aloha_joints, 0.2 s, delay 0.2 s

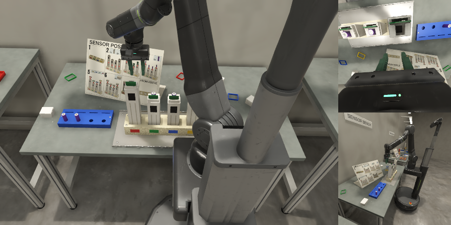R joints -47 32 91 0 59 47, 422 290 293, -1 -1 -100, 1 100 -1, 38. Torso joints 499. Base. Camera -431 152 926, 70 0 -72, 2 -100 2
[-0.818, 0.554, 1.580, -0.003, 1.023, 0.825, 0.34, 0.499, 0.000, 0.000, 0.000]

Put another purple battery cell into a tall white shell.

[-0.944, 0.763, 1.403, -0.002, 0.982, 0.950, 0.34, 0.499, 0.000, 0.000, 0.000]
